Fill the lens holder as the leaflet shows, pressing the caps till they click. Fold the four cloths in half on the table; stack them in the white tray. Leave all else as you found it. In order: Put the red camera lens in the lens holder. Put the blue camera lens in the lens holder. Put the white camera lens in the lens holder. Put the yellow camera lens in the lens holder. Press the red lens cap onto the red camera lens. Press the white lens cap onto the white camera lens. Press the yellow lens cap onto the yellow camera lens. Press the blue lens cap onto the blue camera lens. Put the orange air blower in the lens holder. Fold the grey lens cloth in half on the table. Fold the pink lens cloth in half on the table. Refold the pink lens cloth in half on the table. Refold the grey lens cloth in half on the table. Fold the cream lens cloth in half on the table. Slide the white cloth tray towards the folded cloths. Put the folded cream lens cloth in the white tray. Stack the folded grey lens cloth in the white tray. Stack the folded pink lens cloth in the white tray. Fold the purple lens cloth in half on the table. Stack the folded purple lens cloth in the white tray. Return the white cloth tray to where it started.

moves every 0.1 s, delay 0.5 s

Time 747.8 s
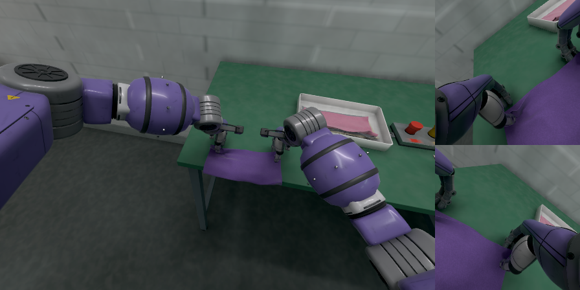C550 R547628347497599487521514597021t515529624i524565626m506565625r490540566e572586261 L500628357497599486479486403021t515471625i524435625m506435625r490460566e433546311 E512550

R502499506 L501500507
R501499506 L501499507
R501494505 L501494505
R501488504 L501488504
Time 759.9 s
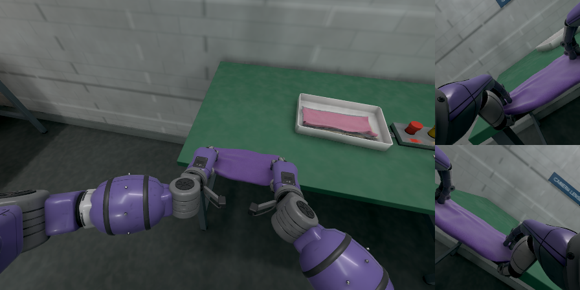C550 R543633329509590543519456588040t515519624i524574626m506575625r490540566e577599224 L494633340510590543481544412026t515473623i523432625m506431624r490458559e413583278 E512550

Rm501499500
Rm500499500 Lr500500501
R500501500500500500500t500502500i500497500m500497500
R499501498502500500500t500508499i500496499m499496499 L500504501
R498501496504500499500t502525494i499488497m499487496r500500498
Rt504539485i498480494m499479492r500500497
R499501499t504534485i498481495m499481493
Rt502522491i499487497m500488497r500500497 Lr500501501
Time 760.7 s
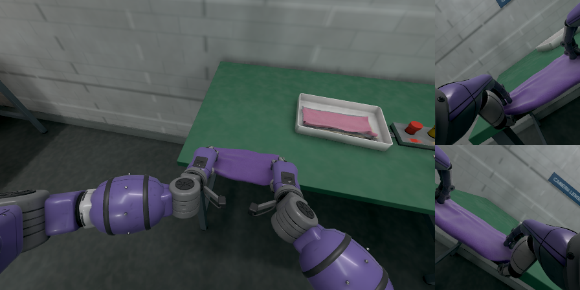C550 R543634329509590543519456588040t515519624i523574625m507576626r490540566e577599224 L494633340510590543481544412027t515473624i523432625m506431625r490459564e413583278 E512550

Rt501513496i499492499m500497501r500500497
Rt501506499i500495500m500500503
R501502502t500501501i500498501m500502503r500500497 L499503500
R501500502t500499501i501499501 L499501500
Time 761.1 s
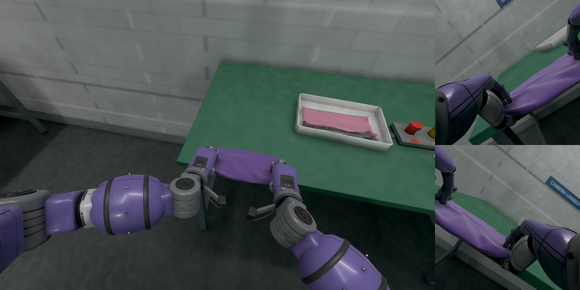C550 R543633328510588546519452586013t516536621i523564623m506564621r490541564e577599222 L494633340509590543481544412027t515474625i523432625m506431625r490459564e413583278 E512550

R501499501m500502503r500501498 L499499500
R501497501t500500501e504497503 L499497500
R501495501499500500500t499499500r500501500 L499495500i500501500
R501493503497500501500t499499500r500500502 L500493500498500500500
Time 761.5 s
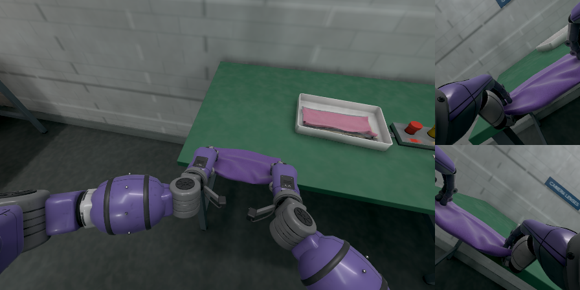C550 R542633328510588547519452586009t516537622i523561624m506560621r490541560e577599222 L494633340509590543481544412027t515474625i523432625m506431625r490460565e413583278 E512550

R501493503495500501500t499493501i500506501m500505501r500499506 L501492500497500501500t500504500i500496500m500497500r500500501
R501492504494500501500t500487501i500510501m500509501 L501491501497500501500t500507500i500493500m500494500
R500493503495500501500t500489501r500499506 L501493501497500500500m500495500
Rt500495500
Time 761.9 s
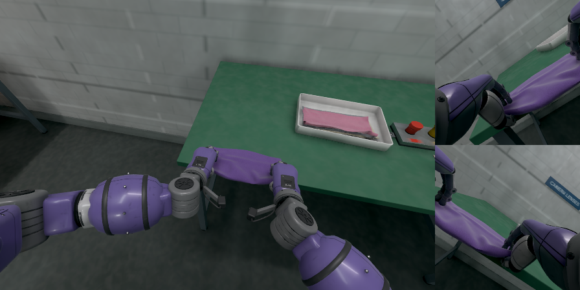C550 R543632327510588546519453586012t516534624i524560625m506561625r490541558e578599222 L493632339509590542481543412027t515474625i523433625m506431625r490460565e412582278 E512550

hold
hold
hold
R500500500495500501500t500505500i500494499m500495499 L500500500496500501500t500494500i500504500m500505500e501495507
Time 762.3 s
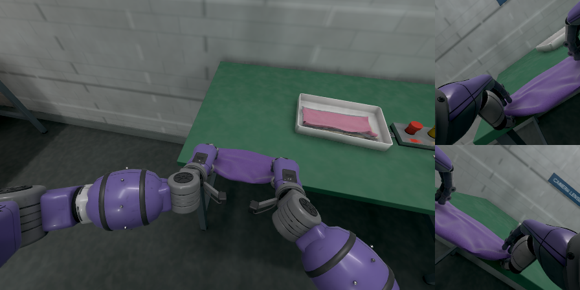C550 R543629328509591540520459589027t515525624i524567626m506568626r490540564e579598226 L493629340508592539480540410035t515478625i523428625m506428625r490460566e412581280 E512550

R500500500491500502500i500493499m500494499 L500500500491500502500
R500500500490500502500t500505500i500494500 L499500500490500503500t500494500i500504500m500505500
R500501499490500502500t500504500i500496500m500496500 L499501498490500502500t500495500i500504500m500506500
R500500499t500504500i500496500m500496500 L500501498494500501500t500496500i500504500m500506500
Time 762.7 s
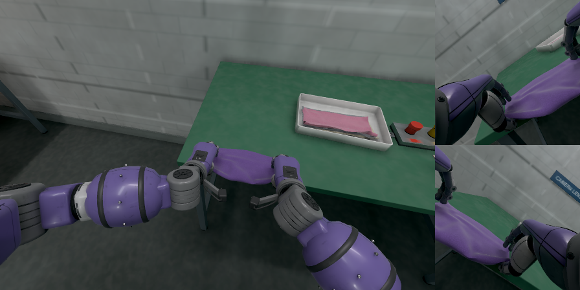C550 R543628328508592538520461590032t515523624i524570626m506570626r490540566e579597227 L494629339509592537480538410039t515480624i523426625m506426626r490460566e412581280 E512550

R500500500498500501500t500504500i500495500m500496500 Lt500496500i500504500m500506500
Rt500504500i500495500m500496500 Lt500495500i500504500m500506500
Rt500504500i500495500m500496500 L500500500i500504500m500506500
Rt500504500i500495500m500496500 Lt500495500i500504500m500506500
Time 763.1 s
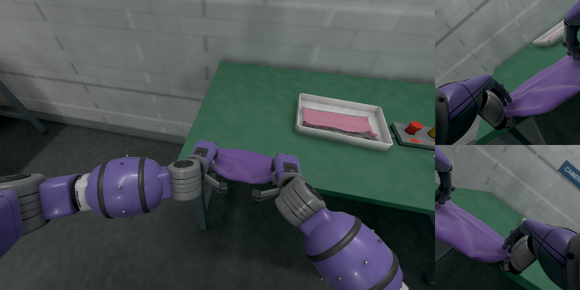C550 R543629328506596526521474594021t515528624i524563625m506564625r490540566e580596231 L493629339506597525479526406027t515474625i523431625m506432626r490460566e412578284 E512550

Rt500504500i500495500m500496500 Lt499495500i500504500m500506500
Rt500504500i500495500m500496500 Lt499495500i500504500m500506500
Rt500504500i500494500m500496500 Lt500495499i500504500m500506499
Rt500505500i500494499m500496500 Lt500495499i500504500m500506499
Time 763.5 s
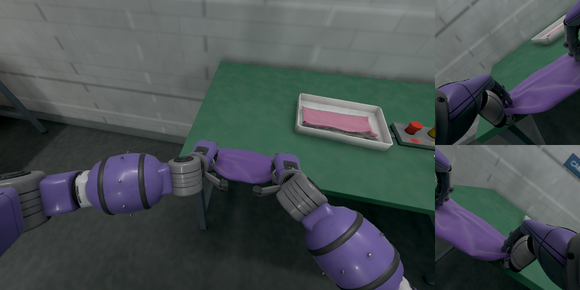C550 R543629328505597524521475595011t515533624i524558625m506559625r490540566e580596232 L493629338505597524479525405015t516468625i523436625m506440626r490460566e412578284 E512550

Rt500505500i500495499m500496500 Lt500495500i500504500m500506500
Rt500506500m500495500 Li500505500
Rt500507499m500495500 Lt500495500i500505500
Rt500506499m500494499 Lt500491499i500505500
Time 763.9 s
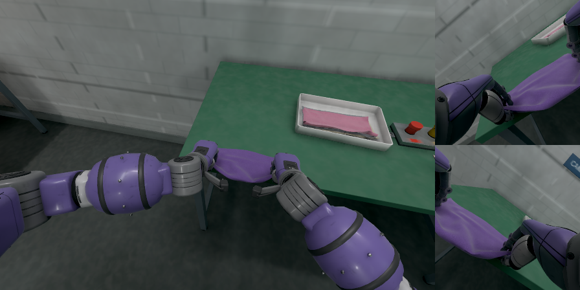C550 R543629328505597524521475595001t515537624i524552626m506555625r490540566e580596232 L493629339505597524479525405004t515463625i523441625m507447626r490460566e413578284 E512550

Rt501513496i497493498m500495497r500500499 Lt500496499i500505500
Rt502522492i496489496m499491495r500500497 Li500506499
Rt503528488i495487494m499488492 Lt500490497i499503499m499507497
Rm499488493r500500497 Lt501481493i498506497m498510494r500499498
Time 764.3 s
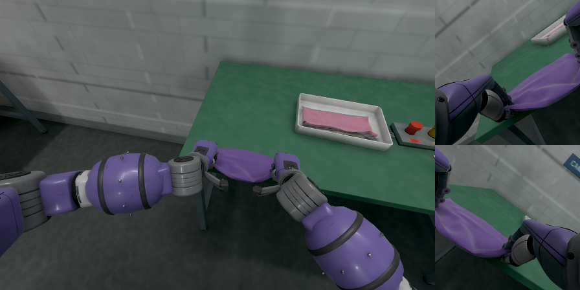C550 R543629328505597524521475595000t515538626i525550626m506552626r490540566e580596232 L493629338505597524479525405000t515463626i524446626m507450627r490460566e413578284 E512550

Rr500500497 Lt502473489i497509496m498514492r500500497
Lt503470488i497510495m498515491
Rr500500497 Lr500500497
Ri495486494r500500497 Li498508496r500500497
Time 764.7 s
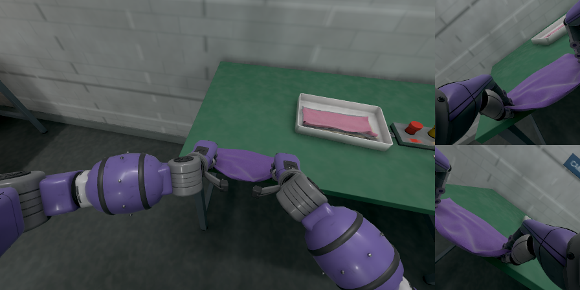C550 R543629328505597524521475595000t514540625i525549625m504550626r490540564e580596232 L493629338505597524479525405000t515463626i524451625m507450627r490460566e413578284 E512550

R500496500 L500497501i498509496
R501489501r500501497 L500490502r500500497
R501484502 L500484502
R501483503 L500482502r500499497
R501483502r500501499 L499482503t503470488
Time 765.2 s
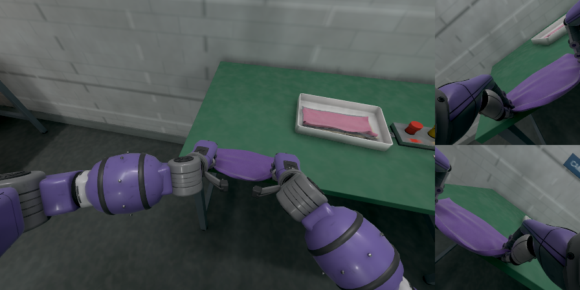C550 R543629328505597524521475595000t515541625i525550626m508551626r490540560e580596232 L493629338505597524479525405000t514462626i523452625m506450627r490460561e412578284 E512550

R501482502e504495509 L499482503r500499498
R501482502r500502499 L500482503r500499499
R501482502 L502482503r500499499
R501481504 L502481504r500499499e501491509
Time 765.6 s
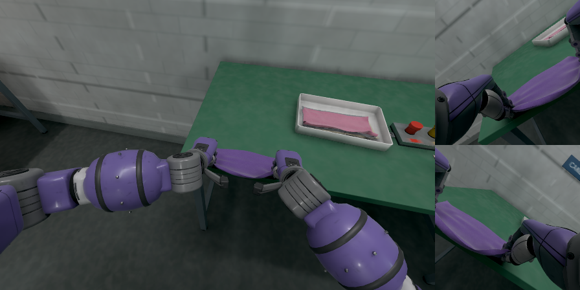C550 R543624328505597524521475595000t515540625i524550626m508551626r490541557e580595233 L493624339505597524479525405000t515462626i524452625m506450627r490460559e412576285 E512550

R502478508 L502478507r500499499
R502476511 L501476510
R503475512 L501475512
R503475512501500499500 L501476512501500500500
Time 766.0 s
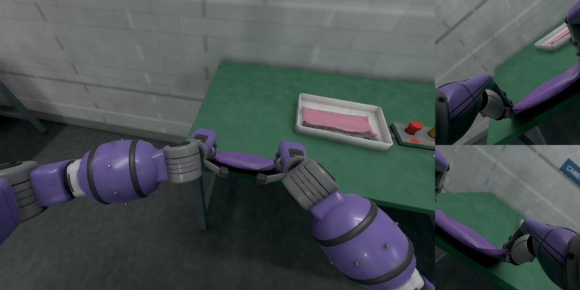C550 R543616329505597524521475595000t515540625i524550626m508551626r490543556e582594237 L493616340505597524479525405000t515461626i524452625m506450627r490458557e411573287 E512550

R503474511 L502476512
R503475513501500500500e501489518 L504477514
R504478518501500500500 L505478520501500500500
R505481523501500500500 L506479524
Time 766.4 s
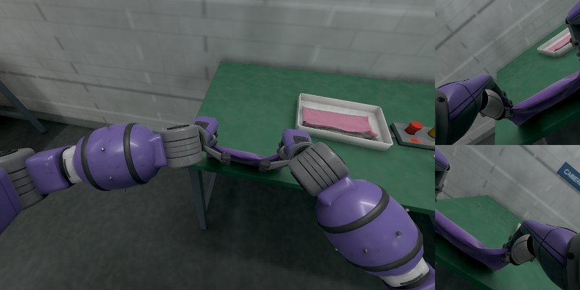C550 R544606332505597524521475595000t515540625i524550626m508551626r490543556e582591243 L494607344505597524479525405000t515461626i524452625m506450627r490457556e412569291 E512550

R505480526501500500500 L506479526502500500500
R503483521501500500500 L505483521e508490511
R501491511 L502491511
hold
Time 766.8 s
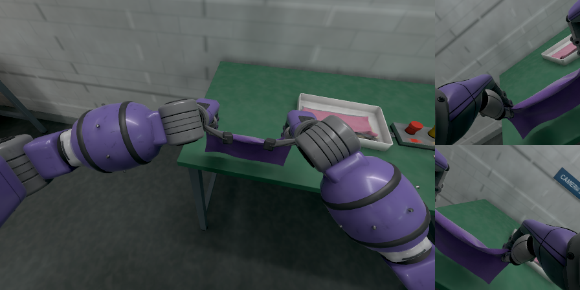C550 R546595339506596526521474594000t515540625i524550626m508551626r490543556e581587251 L495596351506597525479526406000t515461626i524452625m506450627r490457555e415565295 E512550

R501500500501500500500
hold
R500500500
hold
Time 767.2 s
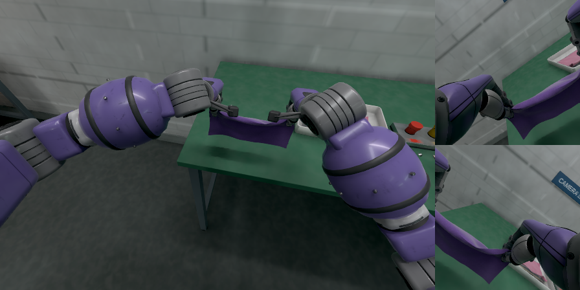C550 R547588347506596527521473594000t515540625i524550626m508551626r490543556e580584258 L497589359505596527479527406000t515461626i524452625m506450627r490457555e418562299 E512550

hold
hold
hold
hold
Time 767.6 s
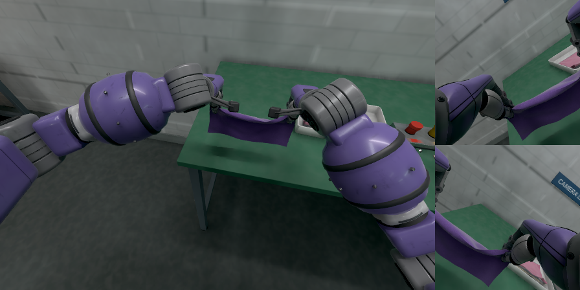C550 R547588348506596527521472594000t515540625i524550626m508551626r490543556e580584258 L497589359506596527479528406000t515461626i524452625m506450627r490457555e418562299 E512550

hold
hold
hold
hold
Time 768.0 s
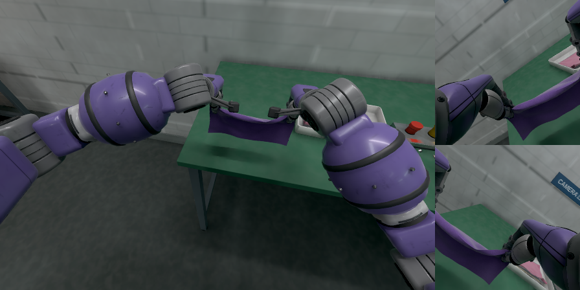C550 R547588348506596527521472594000t515540625i524550626m508551626r490543556e580584258 L497589359506596527479528406000t515461626i524452625m506450627r490457555e418562299 E512550

hold
hold
hold
hold
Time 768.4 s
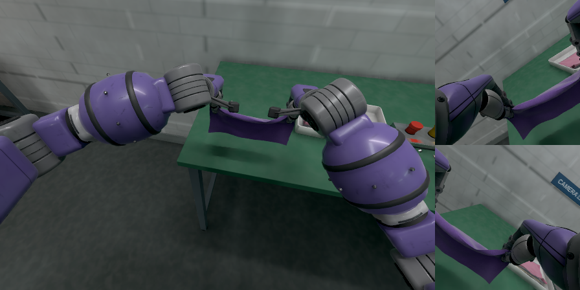C550 R547588348506596527521472594000t515540625i524550626m508551626r490543556e580584258 L497589359506596527479528406000t515461626i524452625m506450627r490457555e418562299 E512550

B503498499
B508494497
B515488495
B522482493
B528476490
